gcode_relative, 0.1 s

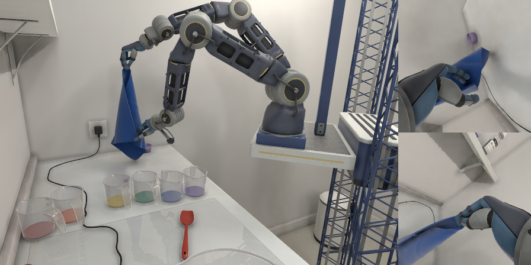R 834 142 442, 25 7 -97, 93 25 26, 0, tips 11 37 105, 19 36 103, 2 45 107, -8 36 47. L 776 174 158, 75 33 -57, -40 92 0, 40, tips 13 -13 105, 20 -65 106, 5 -66 106, -9 -34 56. Camera 189 1112 494, 31 -91 -28, -95 -32 2

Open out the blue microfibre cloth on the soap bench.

T2 G91 G1 X0.4 Y0.2 Z0.1 A0.3 B-0.3 C0.0 S28.6
